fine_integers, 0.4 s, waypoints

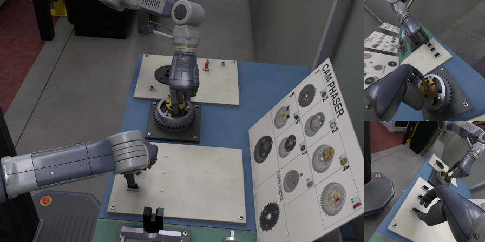R 370 -197 52, 0 0 -100, 0 100 0, 17, tips 15 31 125, 24 63 125, 6 63 125, -10 40 66, -21 39 60. L 452 51 69, -2 -1 -100, -2 100 0, 32, tips 15 -13 125, 15 -76 125, 6 -45 63, -10 -43 56, -22 -41 51. Base. Camera 487 -793 802, -1 73 -69, 100 6 4
36997,-19698,5156,74,31398,43,1664,1475,3102,12456,2357,6254,12517,627,6279,12497,-953,4041,6574,-2119,3917,5951,45182,5125,6862,311,-31253,79,3234,1502,-1329,12462,1465,-7638,12535,617,-4489,6260,-995,-4288,5578,-2177,-4150,5109,0,0,0

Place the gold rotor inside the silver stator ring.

36941,-19709,5134,181,31414,-4,1672,1466,3104,12459,2355,6262,12516,625,6299,12505,-960,4063,6524,-2099,3921,5961,45182,5125,6462,314,-31255,72,1657,1633,-3158,12145,1652,-5832,12136,656,-4440,6286,-1007,-4316,5556,-2110,-4053,5196,5,25,-3
